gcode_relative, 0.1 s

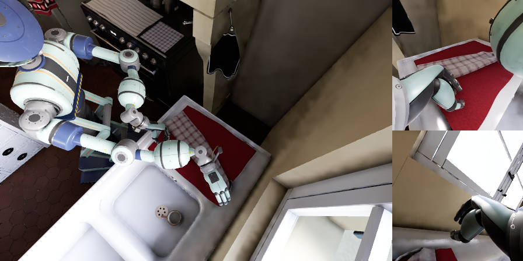R 770 -572 1003, 28 -54 -79, 17 -79 59, 25, tips 15 27 124, 21 67 125, 4 67 125, -13 68 122. L 513 -270 944, 11 -53 -84, -92 -37 11, 21, tips 15 -29 125, 21 -64 126, 4 -64 125, -12 -65 122. Camera 607 -625 1842, 8 41 -91, 99 -12 4

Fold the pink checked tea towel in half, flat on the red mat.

T1 G91 G1 X-6.0 Y0.3 Z4.8 A-0.1 B-0.2 C0.3 S24.5
T2 G91 G1 X0.4 Y0.0 Z5.9 A0.0 B0.0 C0.0 S20.7
